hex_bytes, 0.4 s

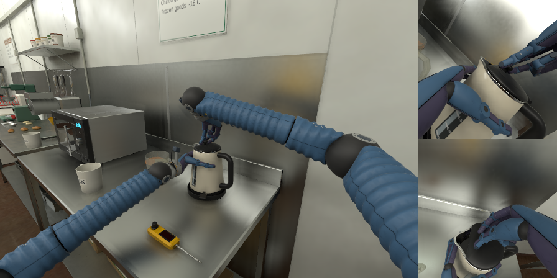R -13 255 812, -20 93 32, 85 0 52, 16, tips 15 21 145, 24 51 142, 6 54 142, -9 32 67. L 4 340 796, 97 10 24, 24 0 -97, 116, tips 15 24 139, 23 -116 138, 6 -118 137, -11 -120 132. Camera 495, 0 29 96, 100 -1 0

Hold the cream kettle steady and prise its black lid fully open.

8028127B48468AE81BFEB8018237FA7F47DA7F47FC7D67F38008187C78008008028008008000CA800800800800800800800800800800800800
